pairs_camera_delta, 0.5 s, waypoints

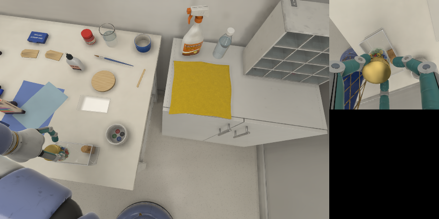R -382 130 520, -1 31 95, 90 -40 14, 50, tips 0 -36 147, 22 13 144, -31 19 147. Camera 710, 2 -31 -95

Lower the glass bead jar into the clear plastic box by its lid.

position x=-2 y=-1 z=-1 rotation rx=-0.5 ry=-0.4 rz=+1.1 grip=-15 thumb thumb_x=+0 thumb_y=+8 thumb_z=-2 index index_x=+0 index_y=+0 index_z=+0 middle middle_x=+7 middle_y=-10 middle_z=-3
